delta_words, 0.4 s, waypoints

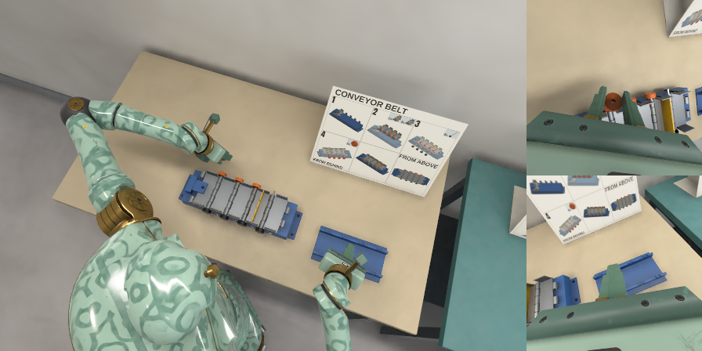R 244 1038 196, 41 64 66, 85 0 -53, 0. L -130 1078 515, 38 90 20, 71 -15 -69, 28. Base. Camera 1219, 0 93 38, 100 0 0

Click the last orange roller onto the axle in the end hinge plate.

R left 1 L right 0 tipaway 0 close 28 B514494473
